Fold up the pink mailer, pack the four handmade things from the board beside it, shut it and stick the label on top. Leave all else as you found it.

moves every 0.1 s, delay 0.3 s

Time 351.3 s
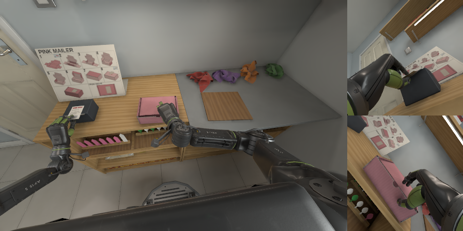C552 R487616346493580560453445569048t515515625i523577625m506578626r490540566l479539560e579603297 L373615338485517597502598483000t515465624i516446626m506457574r490460566l478461560e372583231 E492552

Lt500499500i500501500
Rt499502499 L501498499t500496499i501506498m500500499r500500499l501500499
R502491495 L501492498t501493497i502511496m500500497r500500497l501500497
R503481489 L502484496t501492497
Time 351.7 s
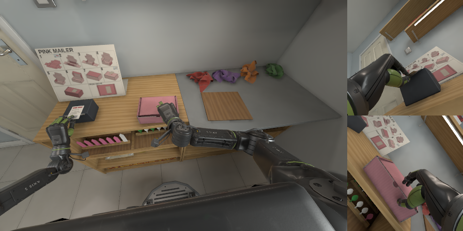C552 R487616346493580560453444569047t515515625i523577625m506578626r490540566l479539560e579603297 L373615338485517597502598483000t515461624i517447626m506457574r490460566l478461560e372583231 E492552

R505472492499499499500t500499500 L503477493499501500500t501490497i502510497m500500497r500500497l501500497
R507468500497498498500 L505472490497501500500m500500497r500500497l501500497
R509475509493495496500 L519476497497500500500m500500497r500500497
R511487515489492494500e514472515 L537484505498501500500m500500497r500500497l500500498
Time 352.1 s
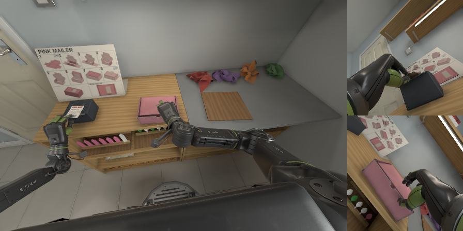C552 R488611343493580559453445569046t514517624i523577625m506578626r490540566l479539560e579602298 L373611337485518597502598482000t515461624i517450625m506456571r490460563l479461557e371581230 E492552

R513493518487491494500t501500500e517469514 L546486510499501500500m500500497r500499497l500500498
R512494517487491494500e514472511 L547487510499501500500
R512494517487490493500 L547489509499502500500t501490496m500500497r500499498l500499498
R511494516487490493500 L545490508499502500500
